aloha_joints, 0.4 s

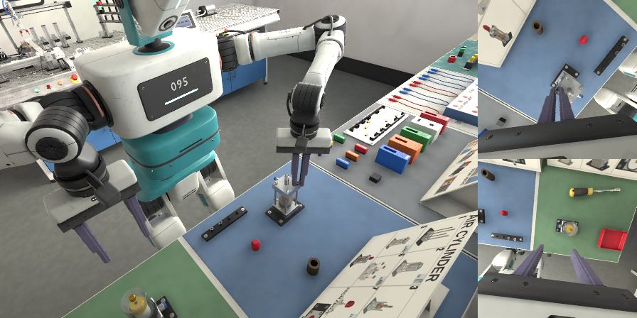R joints 139 73 -121 134 -69 92 63, 304 -288 233, 0 0 -100, -8 -100 0, 71. L joints 101 41 -104 113 -84 81 -161, 406 156 135, -1 0 -100, -78 -62 1, 9. Torso joints 333. Base. Camera 696 -318 684, -57 51 -65, 71 70 -7
[1.771, 0.711, -1.820, 1.977, -1.468, 1.410, -2.803, 0.07, 2.423, 1.267, -2.114, 2.338, -1.209, 1.612, 1.094, 0.56, 0.333, 0.000, 0.000, 0.000]

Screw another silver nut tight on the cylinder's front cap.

[1.770, 0.711, -1.820, 1.977, -1.468, 1.410, -2.807, 0.19, 2.423, 1.267, -2.114, 2.338, -1.209, 1.612, 1.094, 0.56, 0.333, 0.000, 0.000, 0.000]
